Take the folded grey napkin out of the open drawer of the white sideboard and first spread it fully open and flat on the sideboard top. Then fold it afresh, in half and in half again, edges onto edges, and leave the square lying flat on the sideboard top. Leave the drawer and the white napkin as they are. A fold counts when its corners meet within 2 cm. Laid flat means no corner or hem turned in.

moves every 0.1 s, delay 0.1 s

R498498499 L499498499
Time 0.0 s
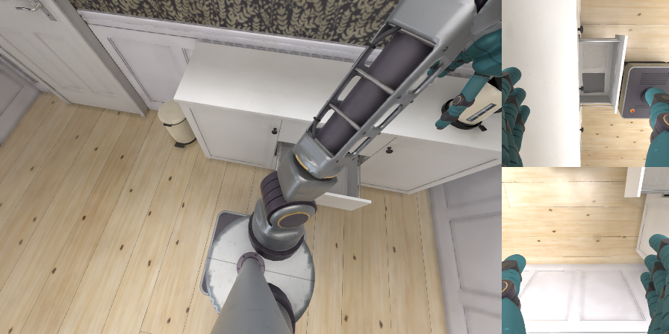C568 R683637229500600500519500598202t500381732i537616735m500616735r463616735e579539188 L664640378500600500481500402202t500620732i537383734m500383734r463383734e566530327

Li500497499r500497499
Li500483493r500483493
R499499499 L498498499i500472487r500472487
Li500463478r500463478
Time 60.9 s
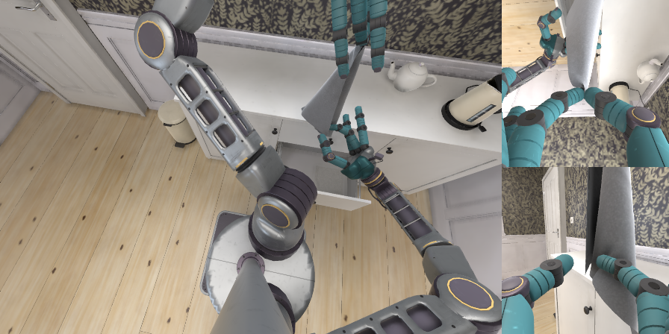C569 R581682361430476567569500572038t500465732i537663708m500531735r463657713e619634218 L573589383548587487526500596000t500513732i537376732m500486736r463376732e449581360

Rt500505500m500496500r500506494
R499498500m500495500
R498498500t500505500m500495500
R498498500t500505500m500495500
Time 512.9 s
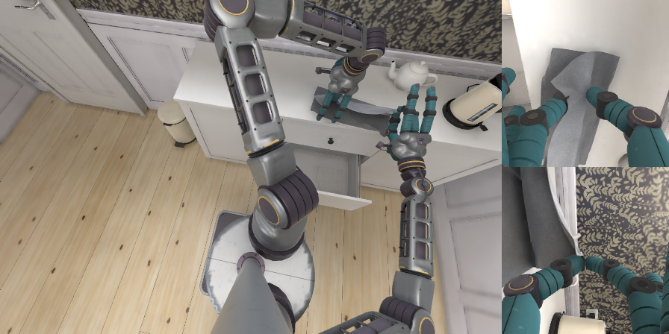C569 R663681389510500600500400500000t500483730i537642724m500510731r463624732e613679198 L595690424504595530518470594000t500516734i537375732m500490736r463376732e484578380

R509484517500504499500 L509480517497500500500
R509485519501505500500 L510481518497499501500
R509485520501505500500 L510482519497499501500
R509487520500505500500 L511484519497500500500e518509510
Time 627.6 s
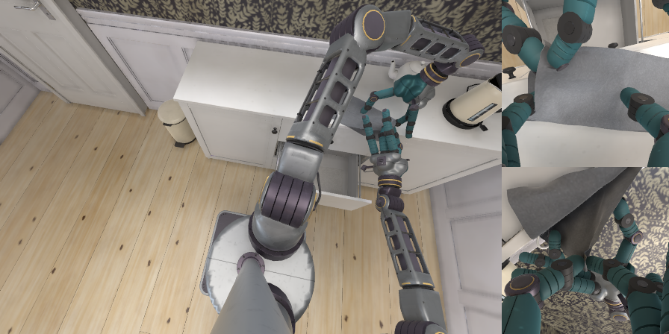C569 R658697376521492597419443512000t500484730i537642724m500511732r463624732e617671187 L653704400473596495411477539119t500575732i537341711m500427735r463336707e569592383

L506498514505502499500
L507498514505502499500
L507497513505502499500
L507497513504502499500
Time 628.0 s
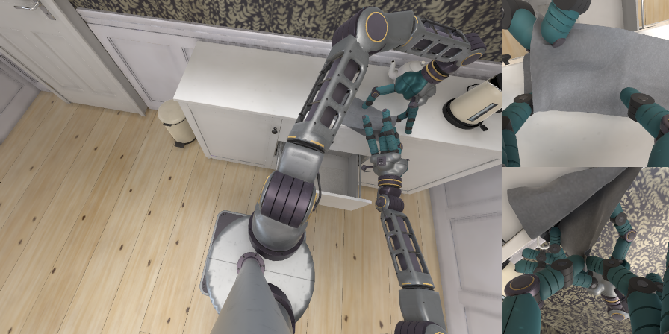C569 R658697376521492597419443512000t500484730i537642724m500511732r463624732e616671187 L656704406474597501412476541119t500575732i537341711m500427735r463336707e572593382

L507497514504502499500
L507498514504502499500
L507498513504502498500
L506498510503502498500
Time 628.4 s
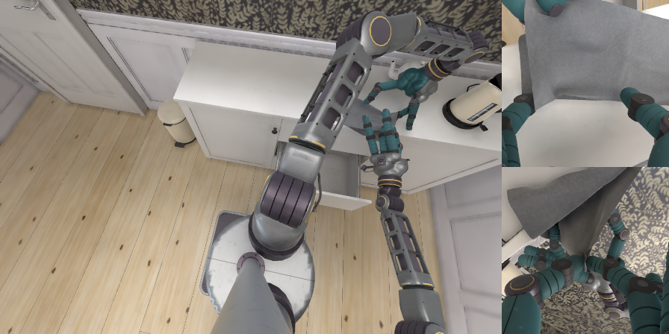C569 R658697376521492597419443513000t500484730i537642724m500511732r463624732e616671187 L660704413475597506413475542119t500575732i537341711m500427735r463336707e575595381

L504497508
L503498506502501499500
L502498504
L500498501
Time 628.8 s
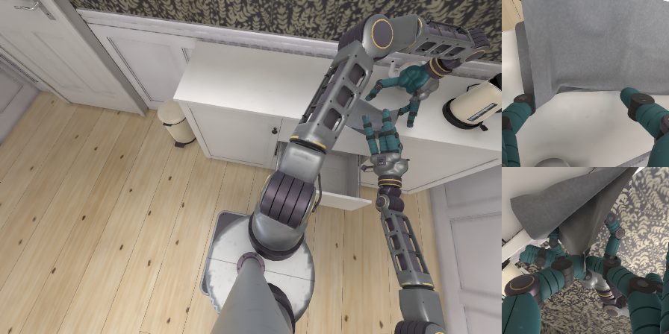C569 R658697376521492597419443513000t500484730i537642724m500511732r463624732e616671187 L662704417476597509413475543119t500575732i537341711m500427735r463336707e576596381

hold
hold
hold
hold
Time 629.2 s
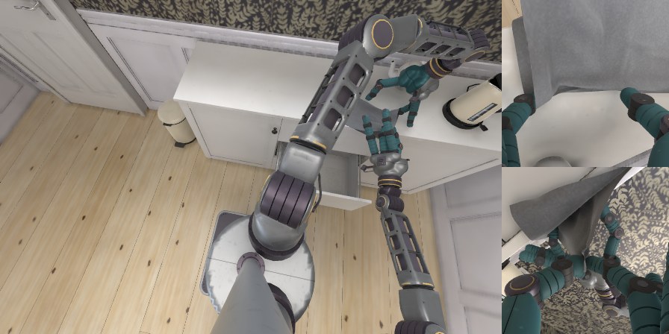C569 R658697376521492597419443512000t500484730i537642724m500511732r463624732e616671187 L663704418477597510413475543119t500575732i537341711m500427735r463336707e576596381

hold
hold
hold
R500500499500500503500 L500497501m500499500
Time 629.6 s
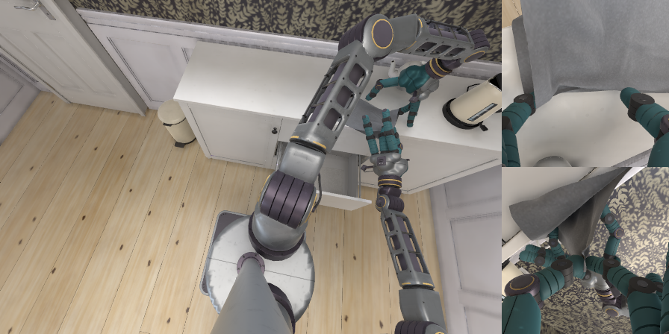C569 R658697376521492597419443512000t500484730i537642724m500511732r463624732e616671187 L663704418477597510413475543119t500575732i537341711m500427735r463336707e576596381

R501502499500500507500e503490506 L500497502
R503505500500500512500e505483509 L501498503
R504506500500500515500e504486509 L501499504
R504508500499500516500e504486508 L502498505
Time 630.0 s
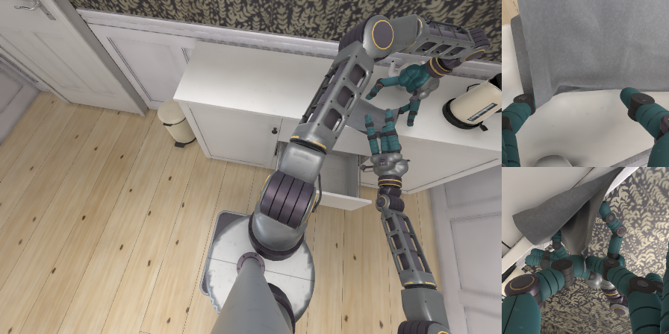C569 R659699376521494597425435512000t500484730i537642724m500511732r463624732e618667188 L663704419477597510413475543120t500575732i537341711m500427735r463336707e577597381

R504508499499500516500e504483507 L502498504
R503507499499500516500e503487507 L503498502501500499500
R504506499499500516500e501494505 L503498502502501499500
R503508499498500516500e500499503 L504498501502501499500
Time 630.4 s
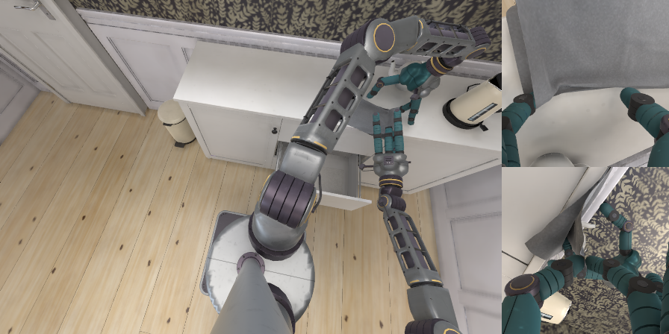C569 R661703376522499597444418512000t500484730i537642724m500511732r463624732e619662190 L665704421477597510413475543120t500575732i537341711m500427735r463336707e579598380

R503507498499501516500e500500503 L507498500m500500499
R502506498499501516500 L509499499501500499500m500501500e510514498
R502504498500501515500 L511499498501500498500e508516500
R502503498500501514500 L511499497501500498500m500500501
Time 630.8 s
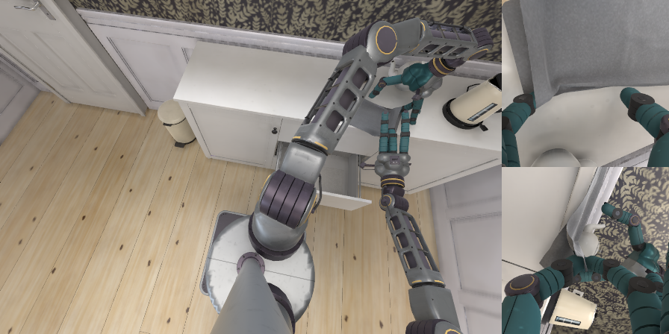C569 R663707376523506597466407513000t500484730i537642724m500511732r463624732e619662190 L668705421478597512414475544119t500575732i537341711m500427734r463336707e581600380

R501502498500501513500 L511498496501500498500m500499500
R500501498499500511500 L511498496501500498500
R499500498499500510500 L511498497501500498500
R498498498500500509500 L511498496501500497500
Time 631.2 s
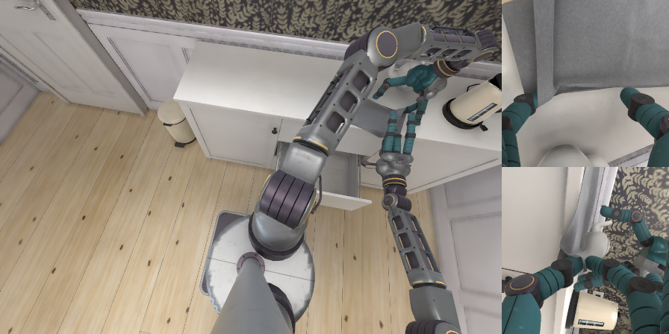C569 R664710376522510597486402514000t500484730i537642724m500511732r463624732e619662190 L673705420480597512413477544119t500575732i537341711m500428735r463336707e584603379

R498498499500500507500 L511498494
R498497499501501505500 L509496494501500497500
R497497499501501504500 L509496494500501497500
R497498499501500503500 L507496495
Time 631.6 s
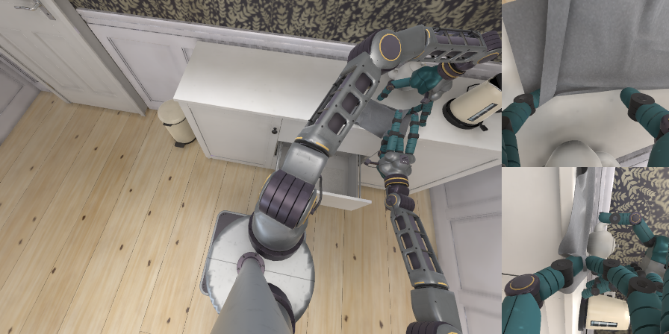C569 R665710375521513597498401513000t500484730i537642724m500511732r463624732e619662189 L679705418483598513412479544120t500575732i537341711m500427735r463336707e586603378

R498498499500500502500 L507497495500500498500m500499500
R498498499500500502500 L505497496
L502497497
L500497498500500499500
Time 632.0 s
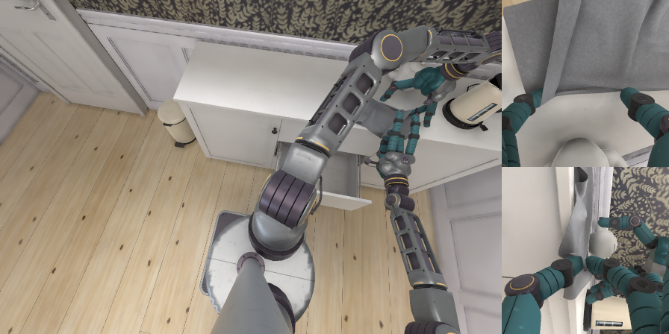C569 R665710375521513597502401513000t500484730i537642724m500511732r463624732e619663189 L682705417485598513412481544119t500575732i537341711m500427735r463336707e587604377

hold
hold
hold
hold
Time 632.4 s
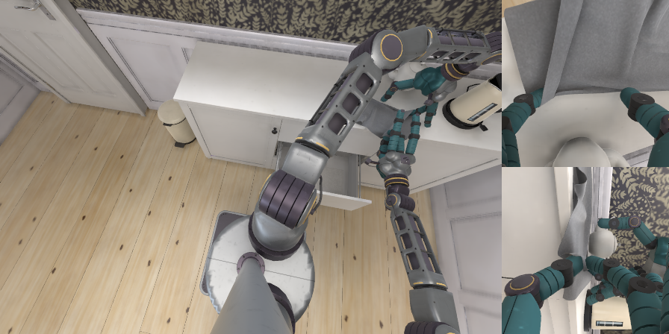C569 R665710375521513597502401513000t500484730i537642724m500511732r463624732e619663189 L682705417486598513412481544120t500575732i537341711m500427735r463336707e587603377

hold
R497497499
hold
R497498499
Lm500498500
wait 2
L500497495498499500500m500499500
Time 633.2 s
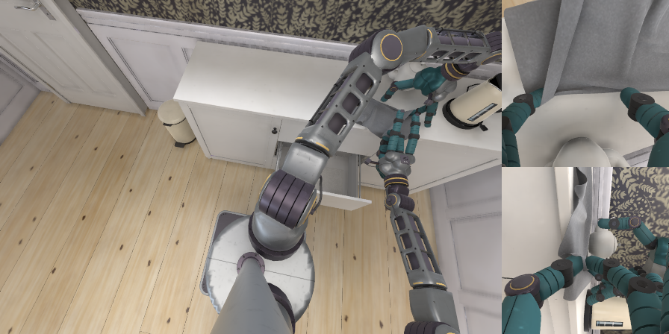C569 R664710375521513597502401513000t500484730i537642724m500511732r463624732e619663189 L682705417486598513412481544120t500575732i537341711m500427735r463336707e587603377

L500497491496499502500
L501498487493498504500
L501498483491498504500m500501500
L503497482491498504500
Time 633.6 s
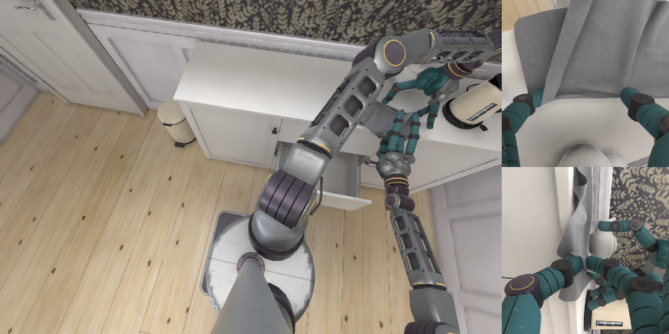C569 R664710375521513597502401513000t500484730i537642724m500511732r463624732e619663189 L683704412482598505412482544120t500575732i537341711m500427735r463336707e590606376

L504495483493498503500
L506490487495499501500
L506485493
L505483496499500500500
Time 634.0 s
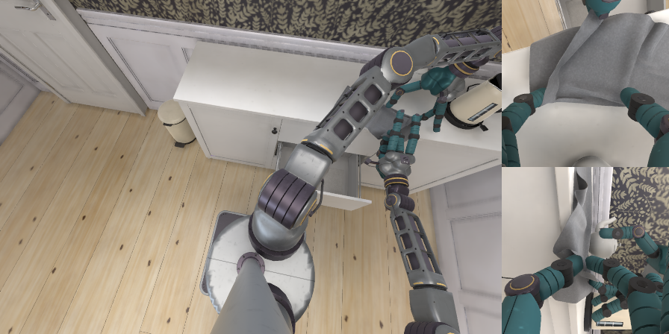C569 R664710375521513597502401513000t500484730i537642724m500511732r463624732e618663189 L686702406480598495412484544120t500575732i537341711m500427735r463336707e597611371

L504486497499500500500
L501490499
L500493500
hold
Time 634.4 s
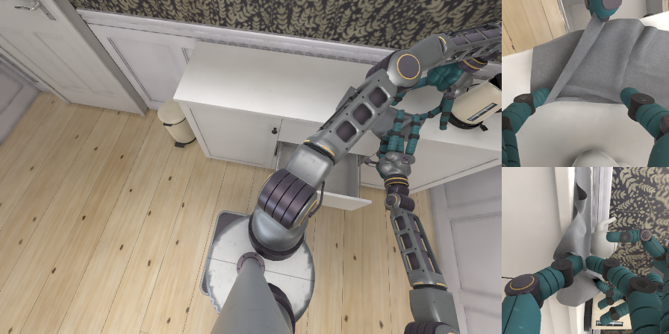C569 R664710375521513597502401513000t500484730i537642724m500511732r463624732e618663189 L688697406480598493412485545120t500575732i537341711m500427735r463336707e601611368

hold
hold
hold
hold
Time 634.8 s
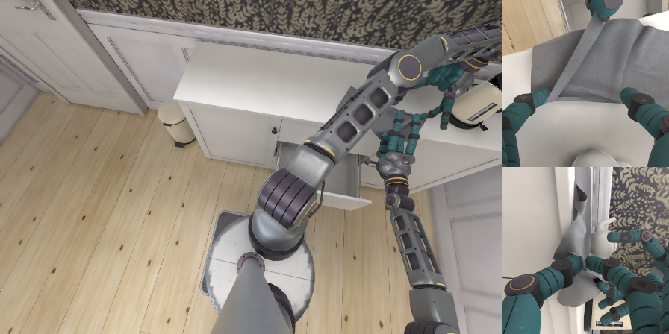C569 R664710375521513597502401513000t500484730i537642724m500511732r463624732e618663189 L688697406480598493412485545120t500575732i537341711m500427735r463336707e602611367

hold
hold
L497497499
hold
hold
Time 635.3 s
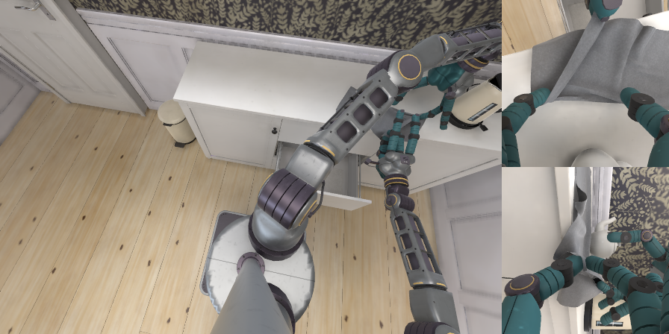C569 R664710375521513597502401513000t500484730i537642724m500511732r463624732e618663189 L688697406480598494412485544120t500575732i537341711m500427735r463336707e602611367

hold
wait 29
L495498502
L492499506501499499500
L489499511
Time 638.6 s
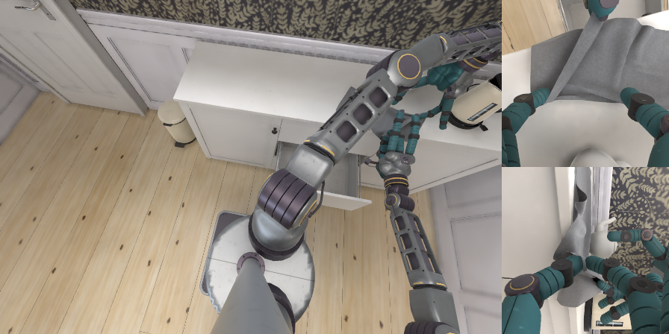C569 R664710375521513597502401513000t500484730i537642724m500511732r463624732e618663189 L687697407480598494412484544120t500575732i537341711m500427735r463336707e601611368

L487499514502499498500
R498497499 L485500515502500498500
L483500515502500498500
L483501513502499498500
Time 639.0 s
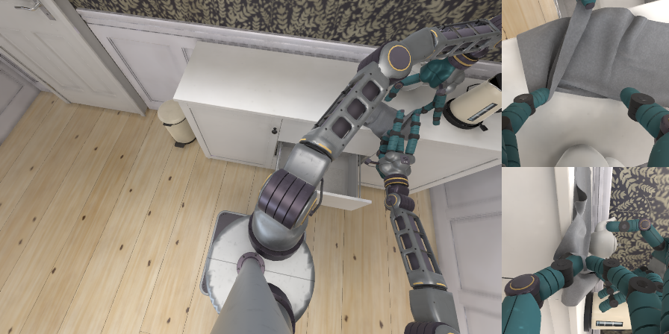C569 R664710375521513597502401513000t500484730i537642724m500511732r463624732e619663189 L682698413482598497411485543120t500575732i537341711m500427735r463336707e595608373

L483502511502499499500
L481504509502500499500
L481505509502500498500
L480505508502499498500
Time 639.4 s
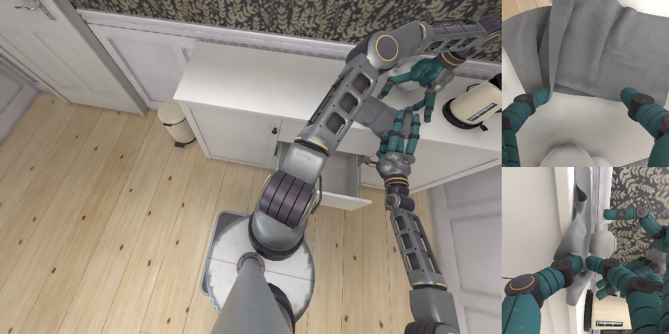C569 R664710375521513597502401513000t500484730i537642724m500511732r463624732e618663189 L675701418483599501411484542120t500575732i537341711m500427735r463336707e585605379

L481505506502499499500
L484506504502500499500
L487505502
L490503500501500499500
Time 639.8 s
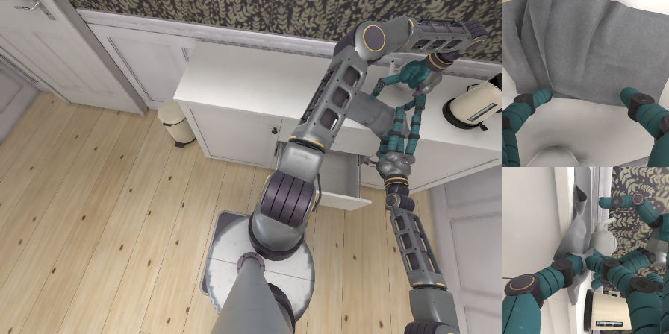C569 R664710375521513597502401513000t500484730i537642724m500511732r463624732e619663189 L668704421485599505410484541120t500575732i537341711m500427735r463336707e575602383

L494501499
L496499499
hold
hold
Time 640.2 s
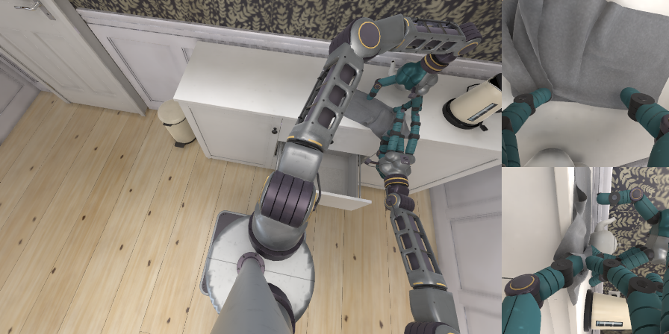C569 R664710375521513597502401513000t500484730i537642724m500511732r463624732e619663189 L666705421486599506410485541120t500575732i537341711m500427735r463336707e572601385

hold
hold
hold
L500497499
hold
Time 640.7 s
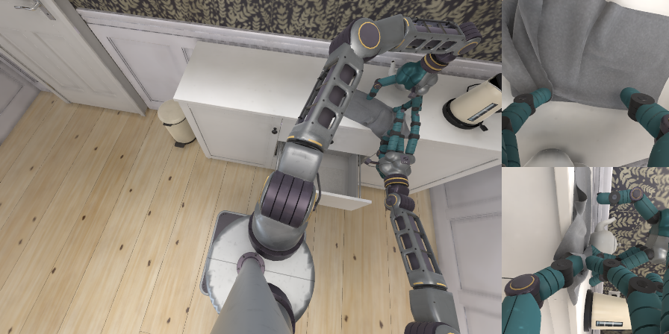C569 R664710375521513597502401513000t500484730i537642724m500511732r463624732e619663189 L666705421486599505410485541120t500575732i537341711m500427735r463336707e572601385

hold
hold
hold
hold
L499498499
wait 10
L498497499500500499500t500505500m500495500
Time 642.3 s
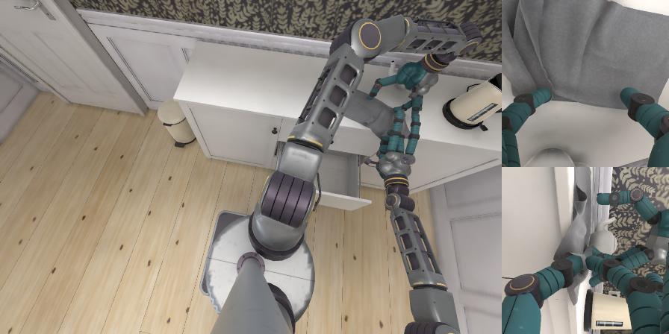C569 R664710375521513597502401513000t500484730i537642724m500511732r463624732e619663189 L667705421486599505410485541120t500575732i537341711m500427735r463336707e572601385

L497497499t500511500m500489500
L495496499499499498500t500516500m500484500
L495496500499499497500t500516500m500483500
L495495501499499497500t500518500m500483500
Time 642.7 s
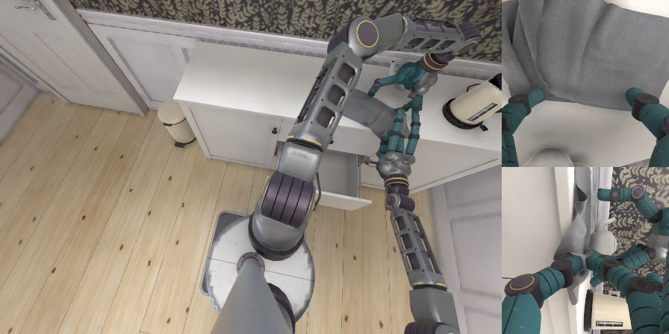C569 R664710375521513597502401513000t500484730i537642724m500511732r463624732e619663189 L666705421488599504409487540144t500587732i537341711m500414735r463336707e570600385

L496495499498499497500t500518500m500482500
L495495499498499497500t500515500m500486500
L495496500498499497500t500510500
L495496500499499497500
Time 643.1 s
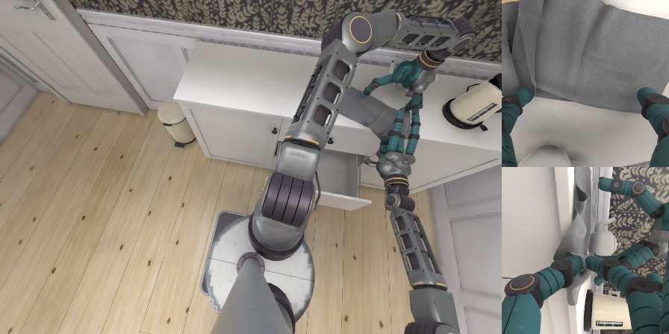C569 R664710375521513597502401513000t500484730i537642724m500511732r463624732e619663188 L664704421492600503408492539185t500607732i537341711m500394735r463336707e566599387

L495497500499499497500t500503500
L495497499498499497500
L495497500498499497500e495500502
L496497500499499497500e495500502
